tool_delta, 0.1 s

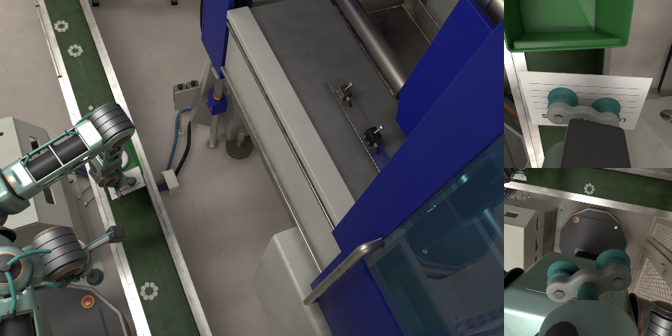R -196 937 258, 4 99 17, 74 8 -67, 40. L -239 1551 735, 23 93 30, 95 -28 15, 0. Camera 1723, 12 88 47, 99 -13 0

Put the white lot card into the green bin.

R500500500 L550488511509505502500
